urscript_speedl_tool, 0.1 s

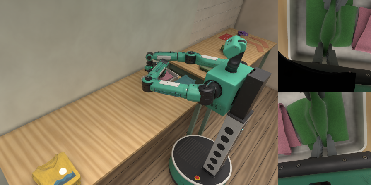R 183 1096 1635, 13 98 -16, -77 0 -64, 11. L 245 1081 1560, -13 98 16, 77 0 64, 10. Base. Camera 1946, 4 62 78, 100 -6 0

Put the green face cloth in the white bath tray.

speedl(in_tool([-0.002, -0.015, -0.025, 0.05, -0.01, -0.03]), a=5) # right
rq_move(234) # right
speedl(in_tool([0.003, 0.012, 0.006, -0.05, -0.01, -0.05]), a=5) # left
rq_move(236) # left
set_base([0.000, 0.000, 0.00])
